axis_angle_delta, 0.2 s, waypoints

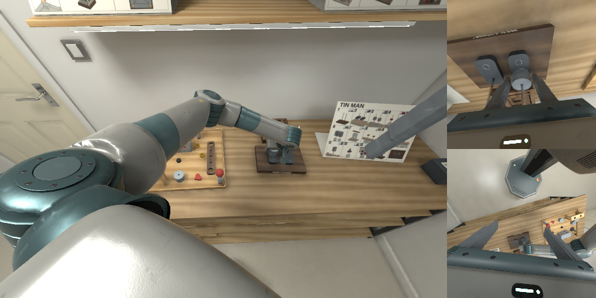R 410 -108 1360, -4 19 -98, -26 95 20, 128. L 738 176 861, 39 26 -88, -56 83 0, 61. Base. Head 36 51. Camera 118 45 1583, 50 37 -78, 59 -81 0

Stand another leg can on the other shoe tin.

right position: 0.0 0.0 0.0; rotation: -0.99 -0.10 0.04 0.1
left position: -0.5 -0.4 1.0; rotation: -0.40 -0.91 -0.08 0.1
base: 0.0 0.0 0.0
